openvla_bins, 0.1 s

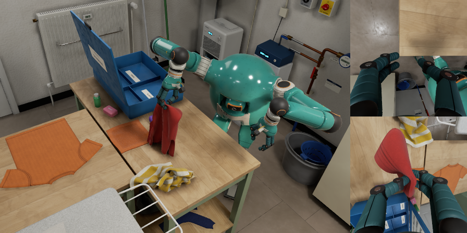R -41 -50 1377, -26 83 49, -76 13 -63, 0, tips 0 -5 141, 12 10 145, -12 10 145. L 369 114 1387, -15 65 74, -57 -67 48, 39, tips 0 28 146, 12 -28 147, -12 -28 147. Base. Camera 1925, 4 -76 -64

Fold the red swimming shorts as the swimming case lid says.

135 128 135 128 128 128 0 128 128 128 128 128 128 128 128 128 128 128 128 128 128 128 78 128 128 128 128 128 128 128 128 128 128 128 128
